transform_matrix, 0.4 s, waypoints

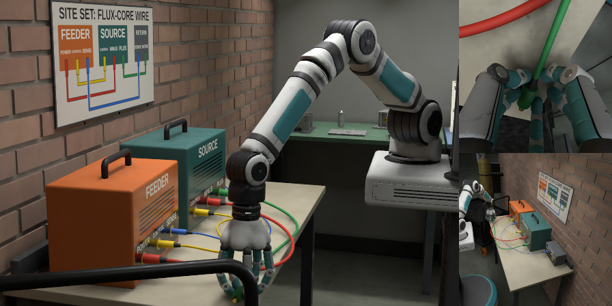R 382 533 818, -1 8 -100, -82 56 5, 33, tips 0 -23 147, 22 -7 147, 14 20 147, -14 23 148, -27 -10 147. Base. Camera 58 1760 1359, 27 -94 -20, -96 -28 1
matrix: -0.566 -0.825 -0.006 0.382 -0.822 0.564 0.079 0.533 -0.062 0.049 -0.997 0.818; gripper: 0.033; thumb: 0.000 -0.023 0.147; index: 0.022 -0.007 0.147; middle: 0.014 0.020 0.147; ring: -0.014 0.023 0.148; little: -0.027 -0.010 0.147
base: 0.000 0.000 0.000

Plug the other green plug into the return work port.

matrix: -0.566 -0.824 -0.007 0.382 -0.822 0.564 0.077 0.532 -0.060 0.049 -0.997 0.818; gripper: 0.017; thumb: 0.000 -0.023 0.146; index: 0.017 -0.006 0.147; middle: 0.007 0.010 0.147; ring: -0.007 0.010 0.147; little: -0.031 -0.010 0.147
